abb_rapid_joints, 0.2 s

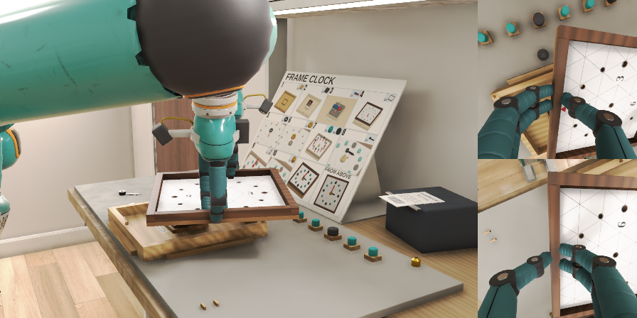R joints 103 86 -67 131 99 -75 -1, 417 -189 106, 8 20 -98, 34 92 21, 7, tips 0 -15 145, 12 9 147, -12 8 146. L joints 122 43 -83 82 -70 78 -47, 531 -12 110, -9 -19 -98, -35 -91 21, 7, tips 0 12 145, 12 -12 146, -12 -13 146. Torso joints 378. Base. Camera 121 -825 337, 46 86 -22, 88 -47 -1
T_ROB_R: MoveAbsJ [102.7,86.4,-67.0,130.6,99.0,-74.5,-0.7], vmax, fine, tool0;
T_ROB_R: g_MoveTo 6.6;
T_ROB_R: Set_thumb [0.0,-15.0,145.0];
T_ROB_R: Set_index [11.5,9.0,147.0];
T_ROB_R: Set_middle [-11.5,8.5,145.6];
T_ROB_L: MoveAbsJ [121.6,42.5,-82.8,82.5,-70.5,78.3,-46.6], vmax, fine, tool0;
T_ROB_L: g_MoveTo 7.3;
T_ROB_L: Set_thumb [0.0,12.0,145.3];
T_ROB_L: Set_index [11.5,-12.1,146.0];
T_ROB_L: Set_middle [-11.5,-12.8,146.1];
Set_torso [378.3];
Set_base [0.0,0.0,0.0];

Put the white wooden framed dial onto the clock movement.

T_ROB_R: MoveAbsJ [104.9,82.2,-67.1,137.2,94.4,-75.7,24.6], vmax, fine, tool0;
T_ROB_R: g_MoveTo 0.0;
T_ROB_R: Set_thumb [0.0,1.1,138.0];
T_ROB_R: Set_index [11.5,-5.8,140.1];
T_ROB_R: Set_middle [-11.5,-1.6,141.0];
T_ROB_L: MoveAbsJ [120.9,39.3,-81.4,74.8,-69.7,82.9,-63.5], vmax, fine, tool0;
T_ROB_L: g_MoveTo 0.0;
T_ROB_L: Set_thumb [0.0,-3.8,136.8];
T_ROB_L: Set_index [11.5,0.7,140.8];
T_ROB_L: Set_middle [-11.5,-0.4,141.0];
Set_base [0.0,0.1,0.0];
